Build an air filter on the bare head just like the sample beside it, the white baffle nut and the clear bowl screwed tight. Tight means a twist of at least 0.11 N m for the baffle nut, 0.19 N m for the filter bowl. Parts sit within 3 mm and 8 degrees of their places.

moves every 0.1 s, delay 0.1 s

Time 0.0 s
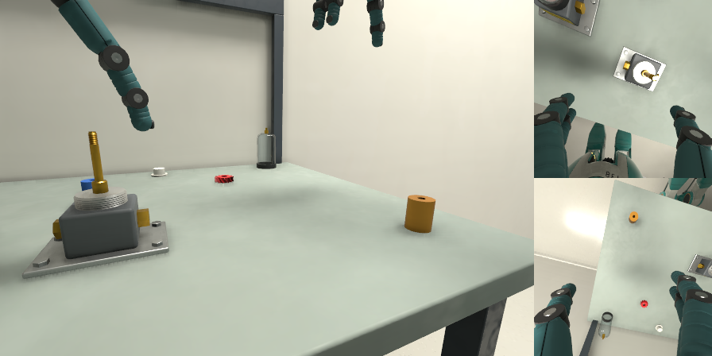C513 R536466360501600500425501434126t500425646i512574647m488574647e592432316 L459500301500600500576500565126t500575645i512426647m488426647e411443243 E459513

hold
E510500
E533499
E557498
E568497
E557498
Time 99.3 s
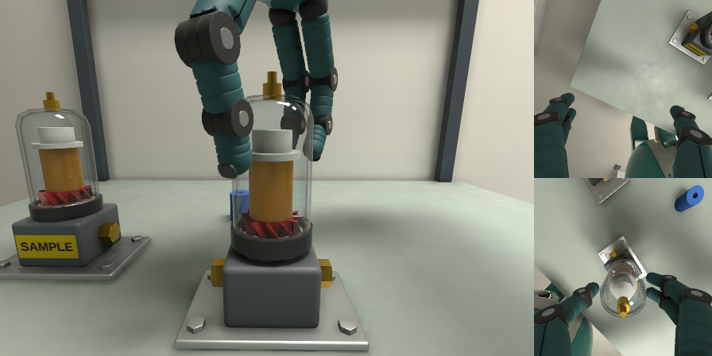C512 R504504293500600500544500590064t500458645i512540646m488540647e572452324 L425497265500600500592500540126t500575645i512426647m488426647e374444210 E476512

R500500500500444500500
R500500500500446500500e500508502
R500500500500454500500
R500500500500465500500
R500500500500480500500
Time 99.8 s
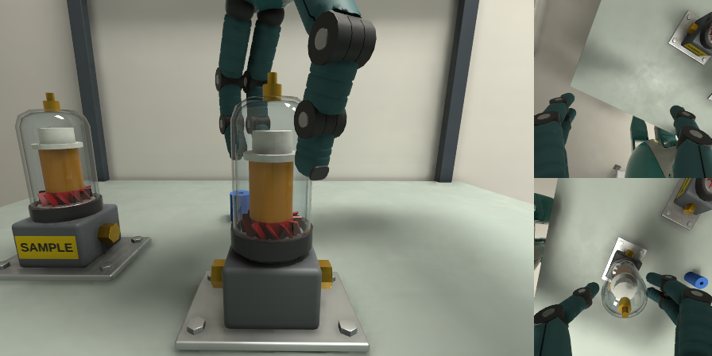C512 R504504293500600500451500587064t500458645i512540646m488540647e571457325 L425497265500600500592500540126t500575645i512426647m488426647e374444210 E476512

hold
hold
R500500500500500500500
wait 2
Rt500504500i500496500m500496500
Rt500505500i500495500m500495500
Rt500505500i500495500m500495500
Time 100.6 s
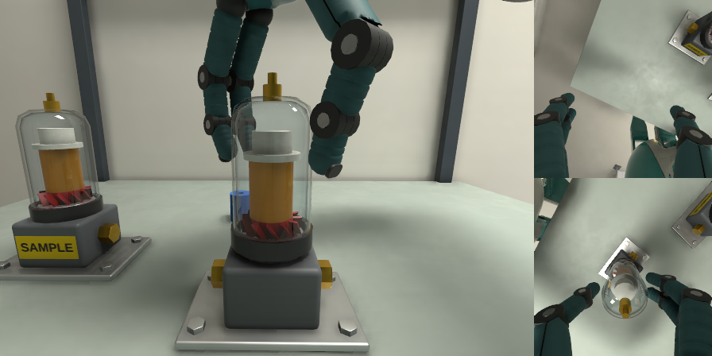C512 R504504294500600500436500577060t500460646i512538646m488538647e571458325 L425497265500600500592500540126t500575645i512426647m488426647e374444210 E476512

Rt500505500i500495500m500495500
Rt500505500i500495500m500495500
Rt500505500i500495500m500495500
R500500500t500505500i500501500m500500499
Rt500504499i500497499m500497499
Rt500513497i500490498m500489498
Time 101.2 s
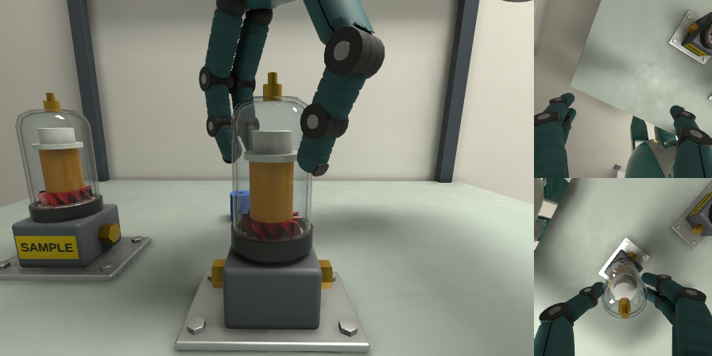C512 R504504294500600500436500577049t500467646i512533647m488533647e571458325 L425497265500600500592500540126t500575645i512426647m488426647e374444210 E476512

Rt500521494i500482496m500482496
Rt500523492i500480495m500480495
R500500500500502500500t500524492i500480495m500480495
R500500500500505500500m500480495
R500500500500511500500
R500500500500520500500
R500500500500534500500e501491498
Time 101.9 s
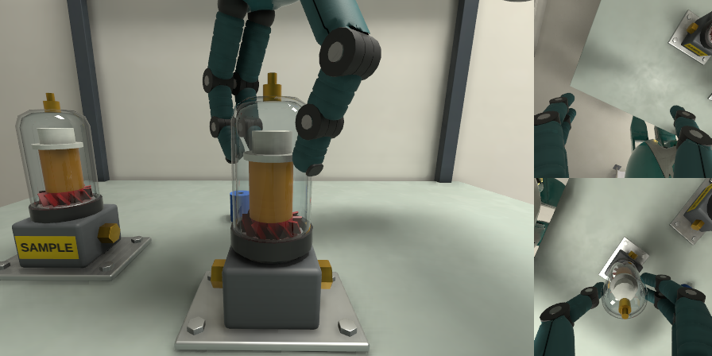C512 R504504294500600500442500582045t500469645i512532646m488532646e571458325 L425497265500600500592500540126t500575645i512426647m488426647e374444210 E476512

R500500500500546500500
R500500500500551500500
R500500500499552500500
R500500500499553500500e502489497
R500500501500553500500
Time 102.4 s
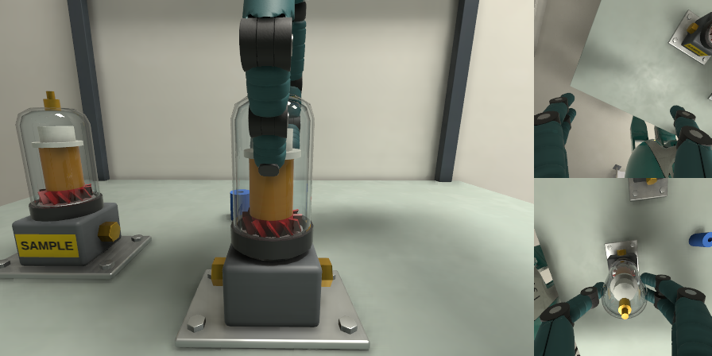C512 R504504293500600500519500598045t500469645i512532646m488532646e571453324 L425497265500600500592500540126t500575645i512426647m488426647e374444210 E476512

R500500501500553500500
R500500501499553500500
R500500501499552500500e502491498
R500500501500552500500
R500500501500553500500
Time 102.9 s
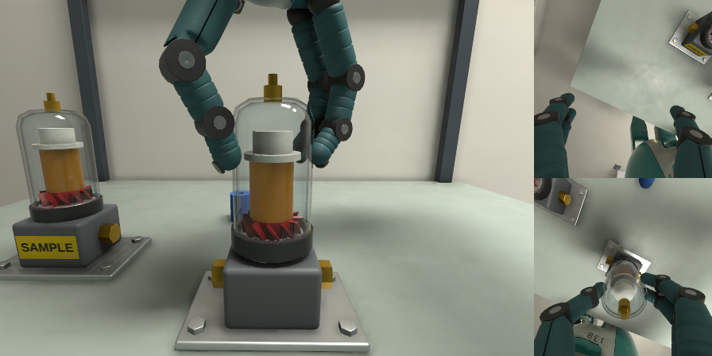C512 R504505294500600500592500540045t500469645i512531646m488531646e572449323 L425497265500600500592500540126t500575645i512426647m488426647e374444210 E476512

R501500501500553501500e503491496
R501500501500553501500
R501500501500553500500
R501500501500552500500
R501500501500552500500e502489496
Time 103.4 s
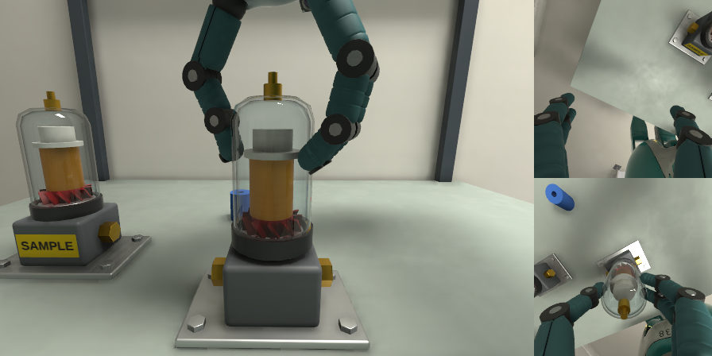C512 R504504294500600500585500447045t500469645i512531646m488531646e573444321 L425497265500600500592500540126t500575645i512426647m488426647e374444210 E476512

R501500501500553500500
R501500501500553500500
R502500501500553501500
R502500501500552501500
R502500500500552500500e502489495
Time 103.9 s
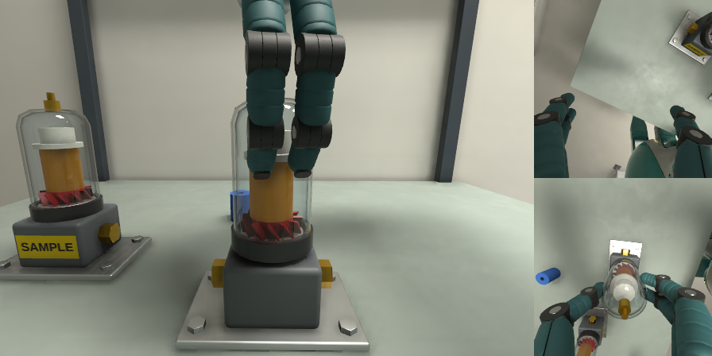C512 R504505294500600500504500400045t500469645i512531646m488531646e573440320 L425497265500600500592500540126t500575645i512426647m488426647e374444210 E476512

R501500500500551500500
R501500500500542500500
R501499500500530500500
R501500500500516500500
R501500501500506500500
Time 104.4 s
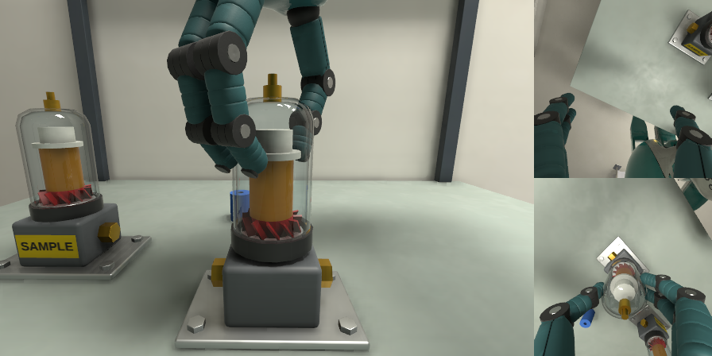C512 R504504294499600500434500425045t500469645i512532646m488531646e574436318 L425497265500600500592500540126t500575645i512426647m488426647e374444210 E476512

hold
hold
R500500500
hold
hold
hold
R500500500500500500500
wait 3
Rt500517495i500486497m500486497
R501500500500499500500t500505499i500496499m500496499
R501499501500497500500t500499500i500501500m500501500
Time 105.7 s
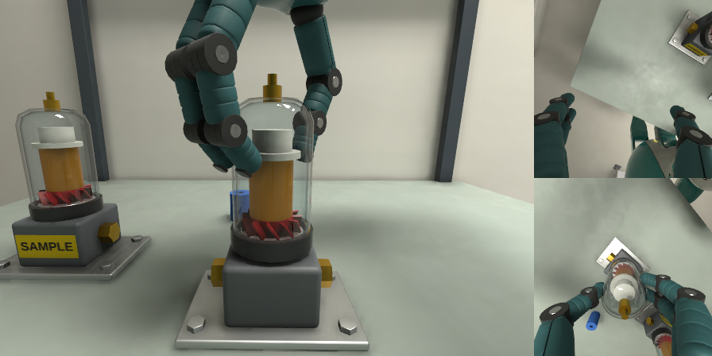C512 R504504294499600500427499432046t500469645i512532646m488532646e574436318 L425497265500600500592500540126t500575645i512426647m488426647e374444210 E476512

R501500501500494499500t500498500i500502500m500502500
R501500500501484499500t500497500i500503500m500503500
R500500500501471500500t500495500i500503500m500503500
R500500500500458500500t500493500i500506500m500506500
R500500500500450500500t500494500i500504500m500505500e501507503
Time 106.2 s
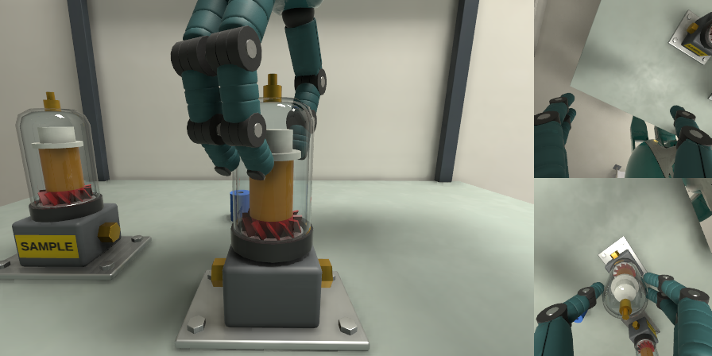C512 R504504294500600501445500416053t500465645i512536646m488536647e574437319 L425497265500600500592500540126t500575645i512426647m488426647e374444210 E476512

R500500499500445500500m500503500
R500500499500444500500
R499500500500444500500e498508503
R499500500501444500500
R500500500501444500500
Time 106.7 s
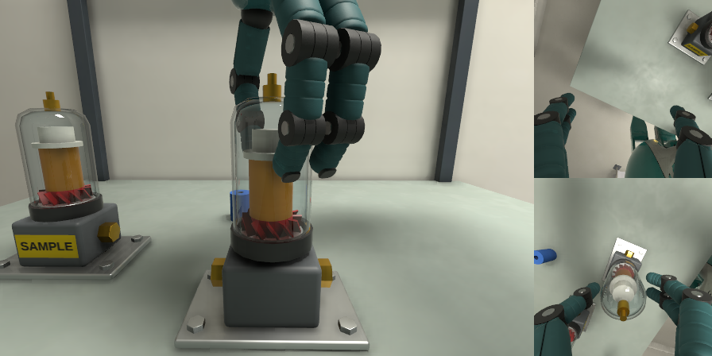C512 R504504294500600500549500413063t500459645i512539646m488540647e574442320 L425497265500600500592500540126t500575645i512426647m488426647e374444210 E476512

R500500500500444500500e499509503
R500500500500444500500
R499500499500444500500
R500500499501444499500e497507503
R500500500501444500500
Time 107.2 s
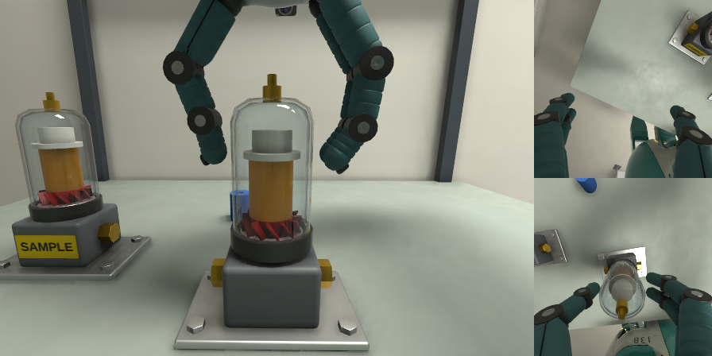C512 R504504294500600500600500498063t500459645i512539646m488540647e573447322 L425497265500600500592500540126t500575645i512426647m488426647e374444210 E476512

R500500500500444500500
R500500500500444500500e498508502
R500500500500444500500
R500500500501444500500
R500500500500444500500e498508502
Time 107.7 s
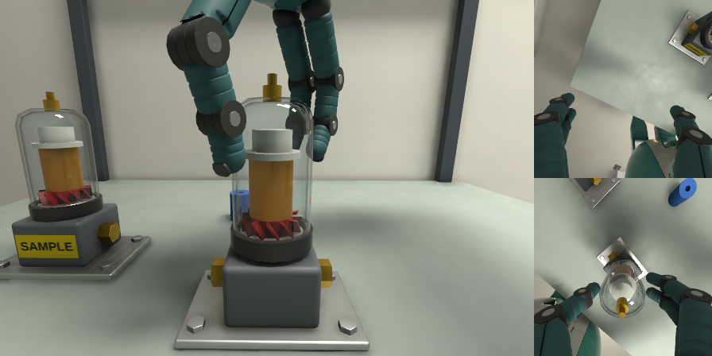C512 R504504294500600500553500585063t500459645i512539646m488540647e572451324 L425497265500600500592500540126t500575645i512426647m488426647e374444210 E476512

R500500499500444500500
R500500500500444500500
R500500500501446500500e497509502
R500500500501454500500
R500500500500464500500
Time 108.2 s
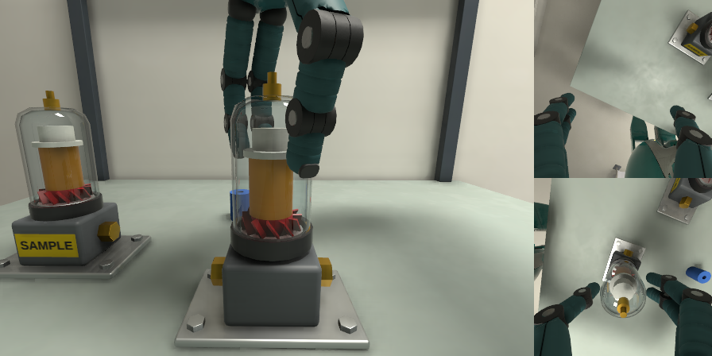C512 R504504294500600500457499590063t500459645i512539646m488540647e571456325 L425497265500600500592500540126t500575645i512426647m488426647e374444210 E476512

R500501500500480500500
R500500500500493500500
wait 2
Rt500504500i500496500m500496500
Rt500505500i500495500m500495500
Rt500505500m500495500
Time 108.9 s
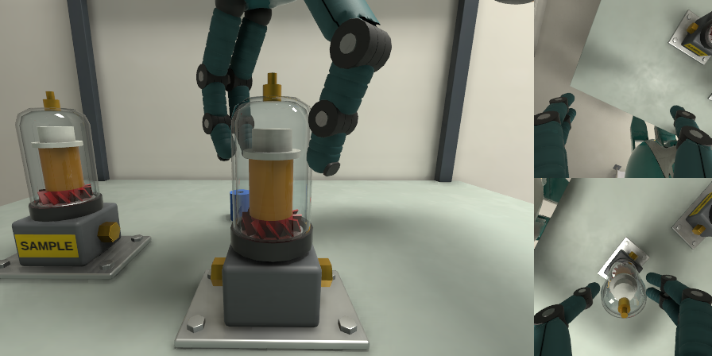C512 R504504294500600500435500576062t500460645i512539646m488539647e570458325 L425497265500600500592500540126t500575645i512426647m488426647e374444210 E476512

Rt500505500i500495500m500495500
Rt500505500i500495500m500495500
Rt500505500i500495500m500495500
Rt500499500i500501500m500495500
R500500500500502500500t500504499i500497499m500497499
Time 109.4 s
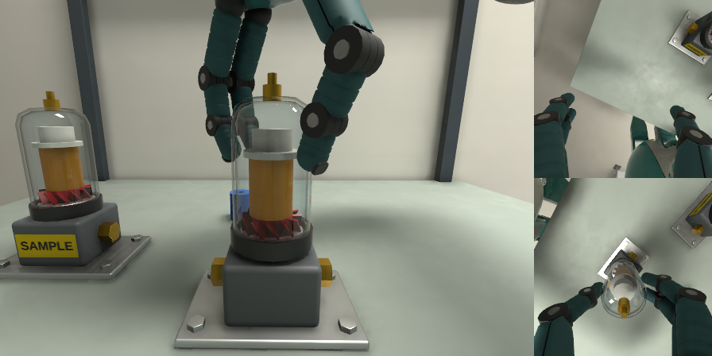C512 R504504294499600500435500576049t500467645i512533646m488532647e570458325 L425497265500600500592500540126t500575645i512426647m488426647e374444210 E476512

R500501500500505500500t500514497i500490498m500491498
R500501500500512500500t500523493i500483496m500484496
R500500500500520500500t500525493i500482496m500482496e502494499
R500500500500534500500i500481496m500481496
R500500500500546500500t500524493
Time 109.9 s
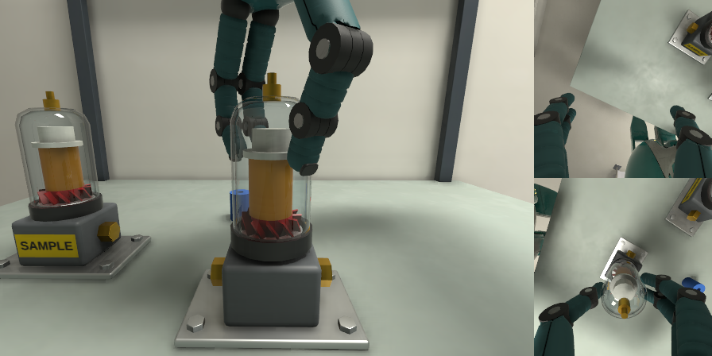C512 R504504294499600500450500586046t500468645i512532646m488531646e570457325 L425497265500600500592500540126t500575645i512426647m488426647e374444210 E476512

R500500500499551500500e502489497
R500500500499552500500m500482495
R500500500500552500500
R500500500500553500500
R500500500499553500500
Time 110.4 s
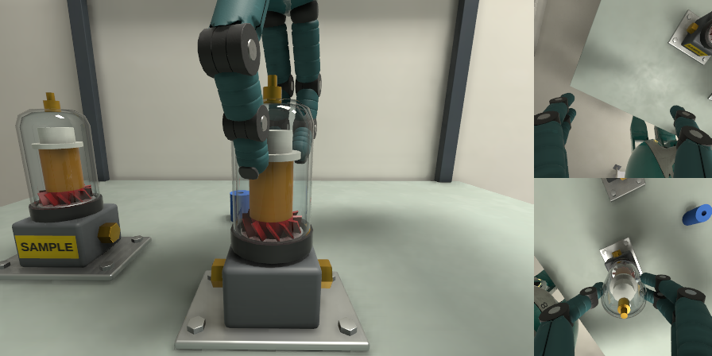C512 R504505294500600501546499589046t500468645i512532646m488530646e571453324 L425497265500600500592500540126t500575645i512426647m488426647e374444210 E476512

R501500500499553500500e502490497
R501500500500553500500
R501500500500552500500
R501500500500552501500e503492497
R501500500500553501500
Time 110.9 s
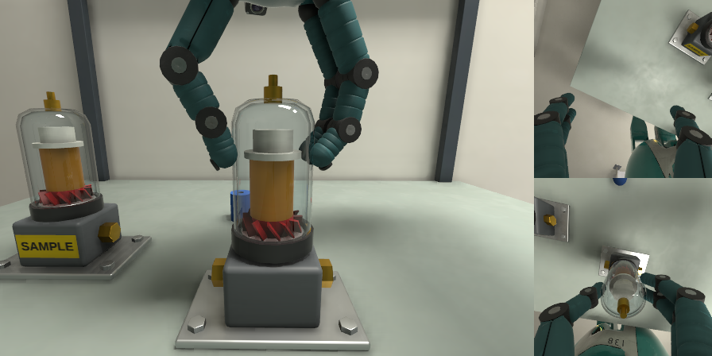C512 R504504294500600500599500512046t500468645i512531646m488530646e572448323 L425497265500600500592500540126t500575645i512426647m488426647e374444210 E476512

R500500500500553500500
R500500500499552500500e503490497
R501500500499552501500
R501500500500553501500
R501500500500553500500
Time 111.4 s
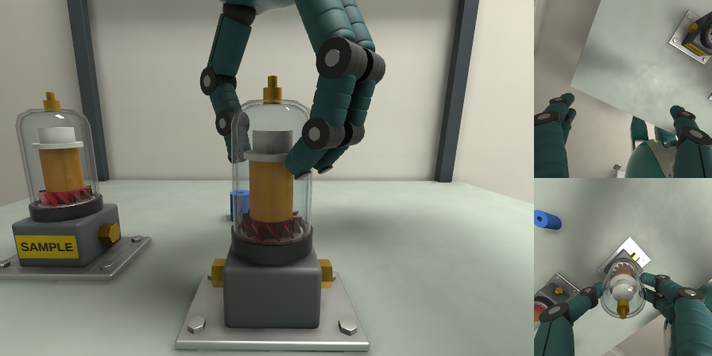C512 R504505294499600500566500425046t500468645i512531646m488530646e573444321 L425497265500600500592500540126t500575645i512426647m488426647e374444210 E476512

R501500500500552500500e500490496
R501500500500552500500
R501500500500553500500
R501500500500553500500
R501500500500551500500e501491496
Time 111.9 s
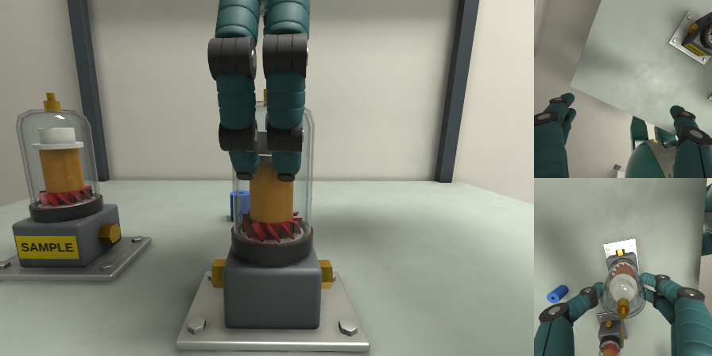C512 R504505294500600500475500403046t500468645i512531646m488530646e573440320 L425497265500600500592500540126t500575645i512426647m488426647e374444210 E476512

R501500500500542500500
R501500500500530500500
R501500500500516500500
hold
R500500500500501500500
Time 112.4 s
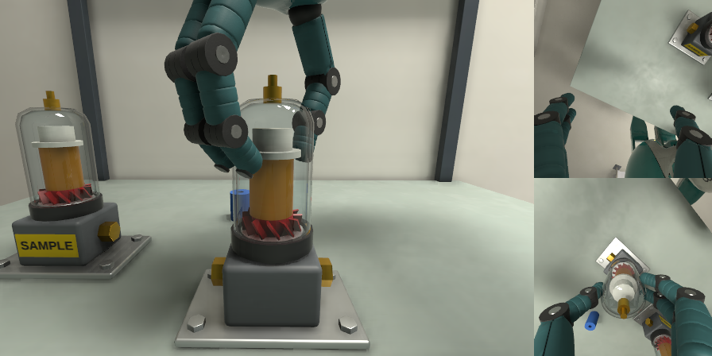C512 R504504294500600500427500431045t500468645i512531646m488530646e573436318 L425497265500600500592500540126t500575645i512426647m488426647e374444210 E476512

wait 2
Rt500519495i500486497m500487497
R501500500500499500500t500506498i500495499m500495499
R501500500500497500500t500499500i500501500m500501500
R500500500500494500500t500498500i500502500m500502500
R500500500501484500500t500497500i500503500m500503500
R500500500501472500500t500496500i500504500m500504500
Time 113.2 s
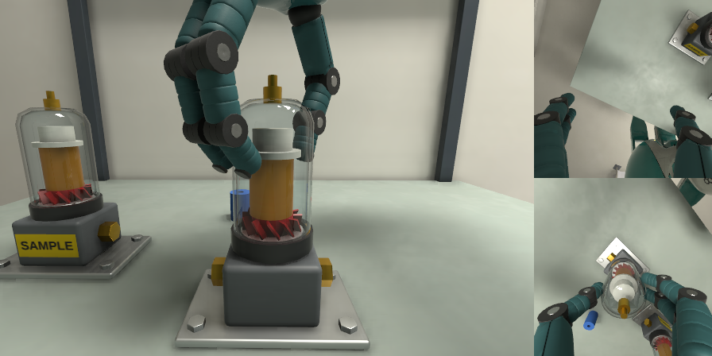C512 R504504294500600500430500429050t500466645i512533646m488532646e573437318 L425497265500600500592500540126t500575645i512426647m488426647e374444210 E476512

R500500500500459500500t500493500i500506500m500508500e501504502
R500500500500449500500t500495500
R500500500500445500500m500504500
R500501500500444500500m500501500
R499500500500444500500e499507503
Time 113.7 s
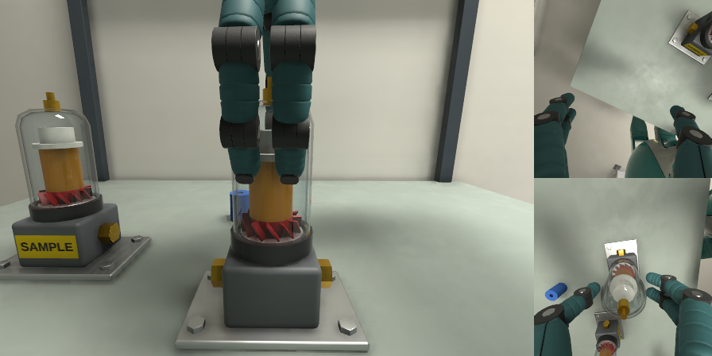C512 R504505294500600500500500400063t500460645i512539646m488540646e573440320 L425497265500600500592500540126t500575645i512426647m488426647e374444210 E476512

R499500500501444500500
R500499500501444500500
R500500500500444499500
R500500500500444500500e499507502
R500500499500444500500
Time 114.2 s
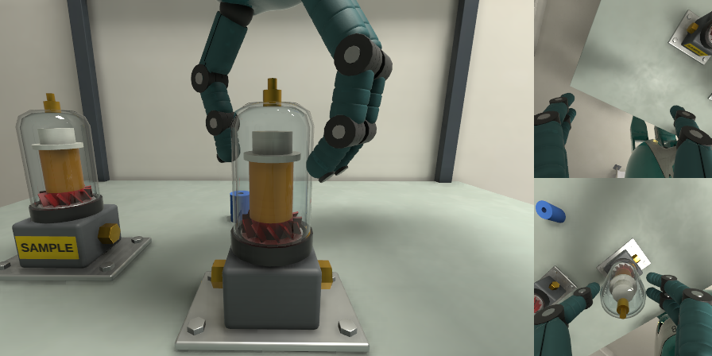C512 R504505294500600500586500449063t500459645i512540646m488540646e573446322 L425497265500600500592500540126t500575645i512426647m488426647e374444210 E476512

R500500499501444500500
R500500500501444500500
R500501500500444500500e499507502
R500500500500444500500
R500500500500444500500
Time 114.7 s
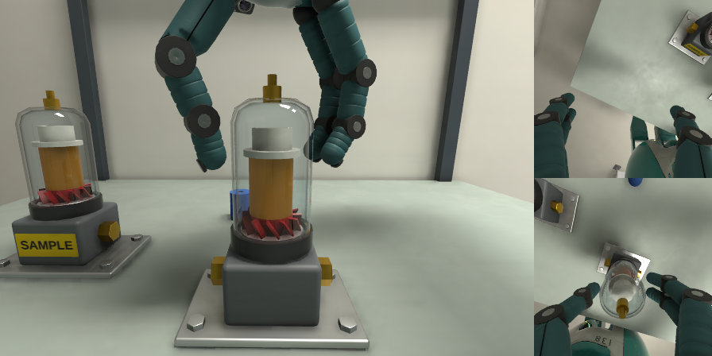C512 R504504294500600500592500538063t500459645i512540646m488540646e572449323 L425497265500600500592500540126t500575645i512426647m488426647e374444210 E476512

R500500500500444500500
R500500500500444500500e497509502
R500500500501444500500
R500500500501444500500e498508502
R500500500500445500500
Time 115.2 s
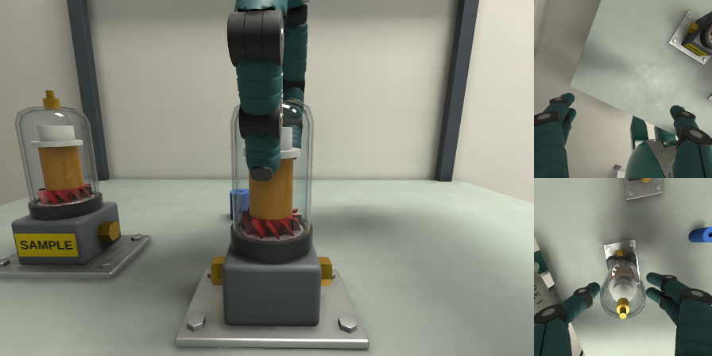C512 R504504294500600500514500599063t500459645i512540646m488540646e571454324 L425497265500600500592500540126t500575645i512426647m488426647e374444210 E476512

R500500500500454500500
R500501500500465500500e499505501
R500500500500480500500
hold
R500500500500499500500
